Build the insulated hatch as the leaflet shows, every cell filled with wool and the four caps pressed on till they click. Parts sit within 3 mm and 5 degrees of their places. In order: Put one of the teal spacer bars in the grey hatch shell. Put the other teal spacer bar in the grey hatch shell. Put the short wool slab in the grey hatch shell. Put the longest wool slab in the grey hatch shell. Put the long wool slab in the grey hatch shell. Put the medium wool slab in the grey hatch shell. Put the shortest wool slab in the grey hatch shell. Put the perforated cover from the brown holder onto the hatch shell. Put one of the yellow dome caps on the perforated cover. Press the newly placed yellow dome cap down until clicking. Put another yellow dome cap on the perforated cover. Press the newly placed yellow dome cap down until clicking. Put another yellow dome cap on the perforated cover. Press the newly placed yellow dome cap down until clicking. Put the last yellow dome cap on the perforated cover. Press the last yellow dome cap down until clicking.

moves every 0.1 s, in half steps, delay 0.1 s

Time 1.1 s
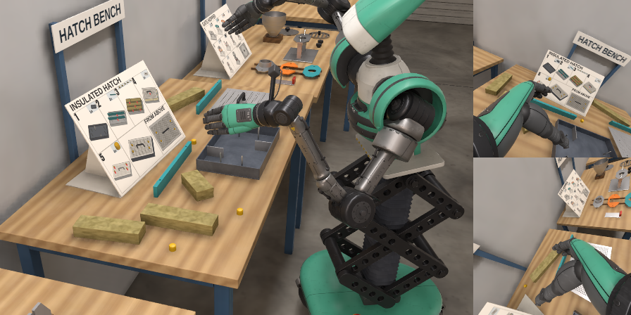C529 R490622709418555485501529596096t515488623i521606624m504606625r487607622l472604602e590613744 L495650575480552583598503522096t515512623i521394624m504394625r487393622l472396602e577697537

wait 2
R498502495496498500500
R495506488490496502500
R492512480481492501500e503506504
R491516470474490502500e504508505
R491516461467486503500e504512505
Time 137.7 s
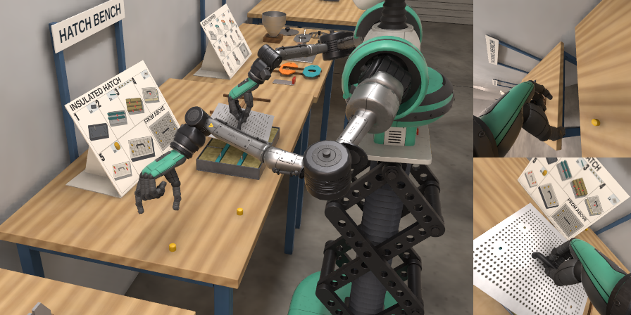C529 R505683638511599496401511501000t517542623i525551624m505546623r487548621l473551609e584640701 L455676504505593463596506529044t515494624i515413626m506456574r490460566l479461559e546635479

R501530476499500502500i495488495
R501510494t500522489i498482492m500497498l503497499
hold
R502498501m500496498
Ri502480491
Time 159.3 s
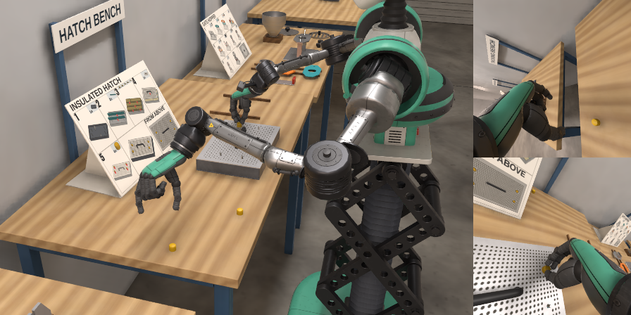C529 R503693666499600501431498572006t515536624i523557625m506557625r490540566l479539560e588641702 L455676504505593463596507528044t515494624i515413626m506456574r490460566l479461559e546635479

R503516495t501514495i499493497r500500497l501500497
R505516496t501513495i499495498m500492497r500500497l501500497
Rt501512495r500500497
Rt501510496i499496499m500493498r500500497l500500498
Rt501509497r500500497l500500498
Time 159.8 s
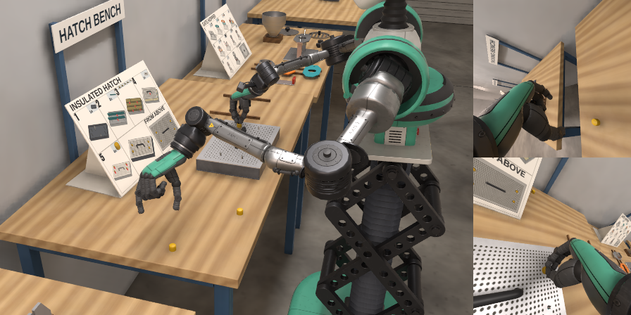C529 R503693666498600501431498572000t516541622i523553624m506555623r490540561l479539555e588641702 L455676504505593463596507529044t515494624i515413626m506456574r490460566l479461559e546635479

Rt500508497i499497499m500494499l500501498
Rt500506498i499498499m500495499r500501498l500501498
hold
R505512496t500502499i500501500m500498500r500500501l500500501
R505508496t499495501i501506501m500504501r500499504l501498503
Rt499490502i501509501m500507502l500499504
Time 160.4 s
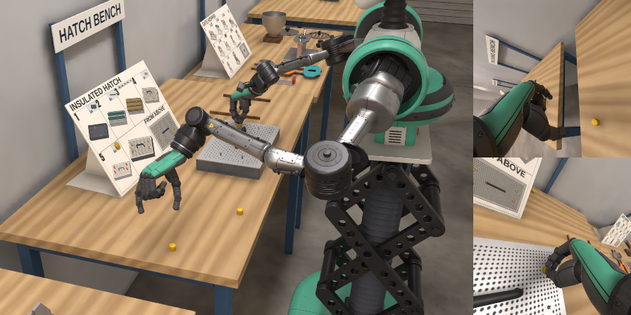C529 R503693666498600501431498572001t516540622i523555624m506556623r490540560l479539554e588641702 L455676504505593463596507529044t515494624i515413626m506456574r490460566l479461559e546635479

R504510497t499489502i501508501m500508502r500500506
R504512497t500494501m500508503r500501504l500500502
R503516499t500498500m500508503r500501503l500500502
Rm500509504r500500502
Rm501509505l501500502
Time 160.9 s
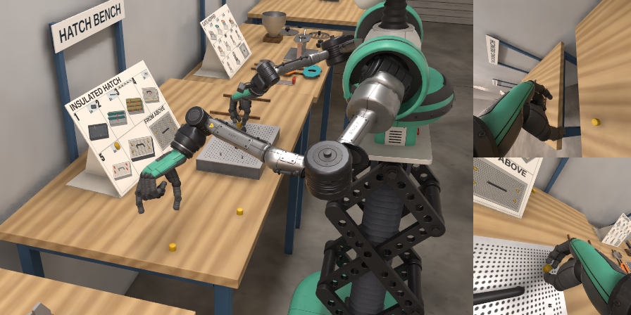C529 R503693666498600501431498572016t515530624i524563625m506559622r490540566l478539558e588642702 L455676503505593463596507529044t515494624i515413626m506456574r490460566l479461559e546635479

Rm501510506l501500502
Rm501511506
Rt500498500i500502500m501515507
R500508500m501516507
R497490501m500500499
R500478500m499493497
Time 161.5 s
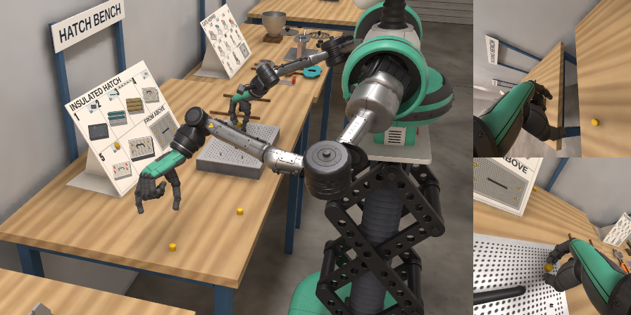C529 R503694666499600500431499572025t515529624i524565625m507573628r490540566l479539560e588642702 L455676504505593463596506529044t515494624i515413626m506456574r490460566l479461559e546635479

R502480501
R500492500m500496499
R500506500
R500514500
R500514500
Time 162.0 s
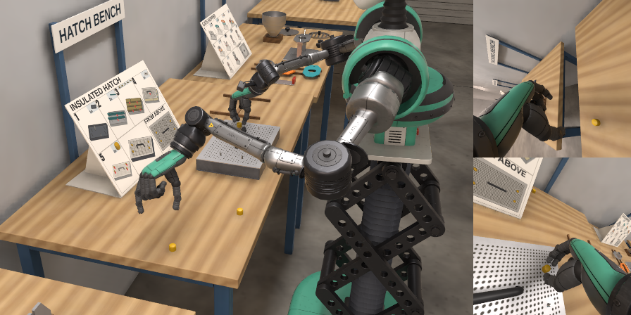C529 R504693666499600500431499572022t515529624i524565625m507565626r490540566l479539560e588642702 L455676504505593463596506529044t515494624i515413626m506456574r490460566l479461559e546635479

R500512500
R500508500
R500506500
hold
hold
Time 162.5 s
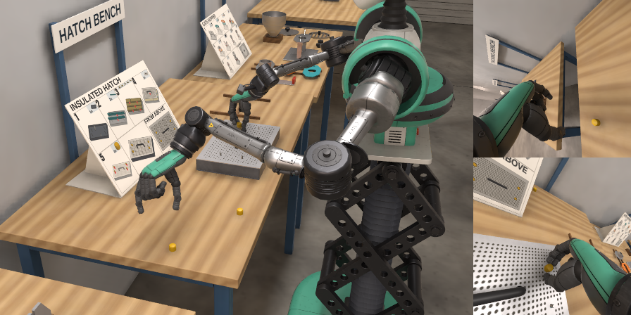C529 R503695666499600500431499572022t515529624i524565625m507565626r490540566l479539560e588642702 L455676504505593463596506529044t515494624i515413626m506456574r490460566l479461559e546635479

hold
Rt500504500i500495500m500494500
hold
Rt500504500i500495500m500494499
Rt500504500i500499500m500499499
hold
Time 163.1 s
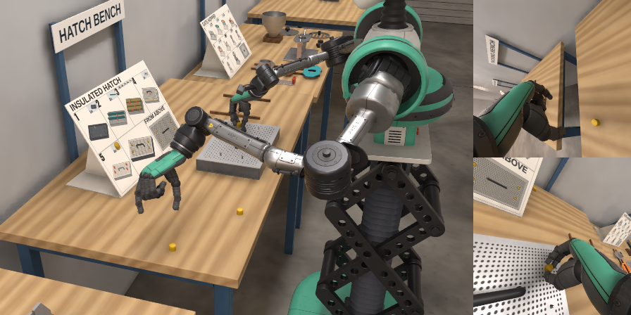C529 R503695666499600500431499572013t515533624i524561626m507561626r490540566l479539560e588642702 L455676504505593462596506529044t515494624i515413626m506456574r490460566l479461559e546635479

Rt500500499i499498499m500498499
R503498499t500503499i499495499m499495499r500500498l500500498
Rt500504499r500500497l500500497
hold
R503496499r500500497l500500497
R503492499r500500497
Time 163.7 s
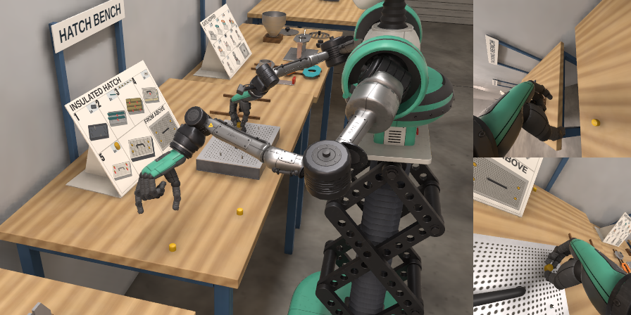C529 R503695666499600500431499572011t515534624i524561626m506560626r491540563l479539556e588642702 L455676504505593463596506529044t515494624i515413626m506456574r490460566l479461559e546635479

R501488498l500501498
R501484498i499495498r499501498
R501480498l500501499
R502484501t500503499i499496499m500496498r500501498l500501499
R500490500
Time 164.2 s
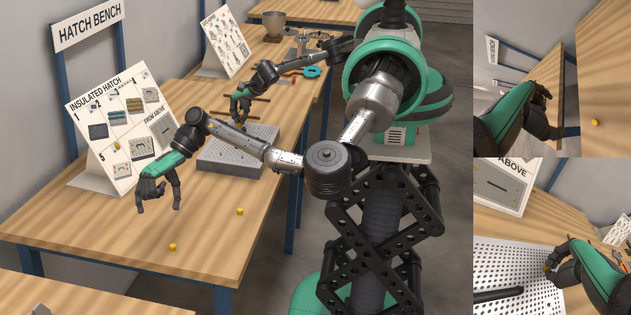C529 R504692666499600500431499572004t515538623i523556624m506557625r490541560l478540554e588641702 L455676504505593463596507529044t515494624i515413626m506456574r490460566l479461559e546635479

Rr500501499
hold
Rt500500502i501498501m501498502r500499507l501498506
hold
Rt500502501i500496500m500496501
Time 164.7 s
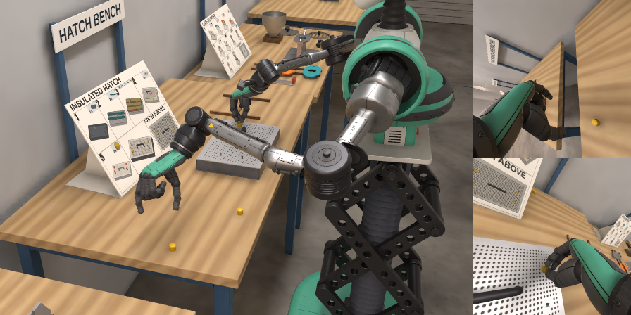C529 R504692666499600500431499572001t515538624i524554626m507554626r490540565l479539558e588641702 L455676504505593463596506529044t515494624i515413626m506456574r490460566l479461559e546635479

Rt500505500i500496500m500496500l500500501
Rt500504498i499497499m500497498
Rt500506498i499496499m500496498r500500497l500500498 Li500499500m500500501
Rt500506498l501500497 Lt500504501i502494500m500499512
Rr500500497 Lt500511500i505490500m499490532
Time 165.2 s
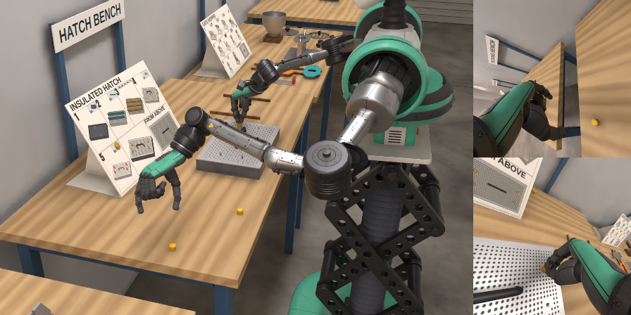C529 R504692666499600500431499572000t515542624i524551625m507551625r490540564l479539558e588641702 L455676504505593463596506529046t515495625i516410626m506457578r490460566l479461559e546635479

Rr500500497l500500497 Lt500515499i506489500m499462546
Rr500500497 Lt500513498i506489498m501441535
Rr500501498l500501498 Li504492499m501457516
Rr500501498 Lm501476501
Rl500501499 Lm500490500
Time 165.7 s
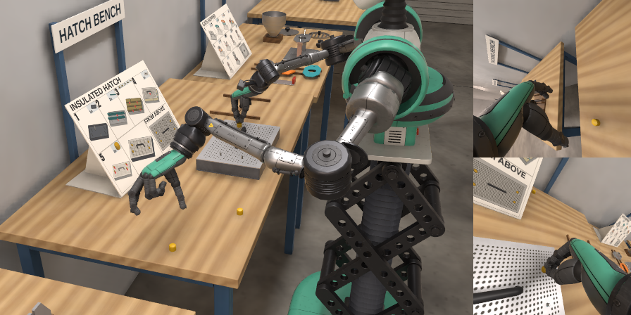C529 R504692666499600500431499572000t515542624i524551625m507551625r490541560l479540554e588641702 L455676504505593463596506529096t515511623i524395624m506400626r490460566l479461559e546635479

Rl500501499 Lm500494500
hold
hold
R500472500t501513495i498494497m499494497 L506502501508496502500t500489501i500510501m500505499
R501442503t503523490i497489495m498489494 L512502504518490505500t500484501i500516501m500511499
R504422518501500498500t504530484i496485493m498485491r499501499l500500499e499466515 L518504505526486507500t500485501i500514501m500512500
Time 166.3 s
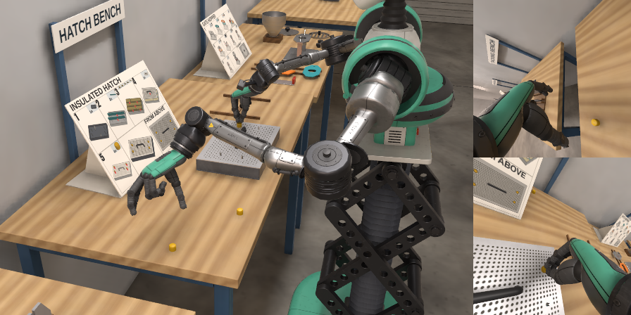C529 R503688666499600500431499572000t515543624i523550625m506550625r490541559l479541553e588640703 L456676504505594466595506531090t515505624i524401625m506398625r490460566l479461559e547634477

R509424539505500496500r499501498l500501499 L520508504528482506500t500487500i500513500m500513500
R516444569509500491500t504526486m501489493l500501498 L522518505531482505500t500486500i500513500m500512500
R519470592513502489500r500501498 L520530506531482505500t500487500i500512500m500512500
R523486607515502490500 L518546505527486505500t500489500i500512500m500512500
R524490610515502490500t503524487m500490494 L514562503520488504500t500491500i500505500m500512500
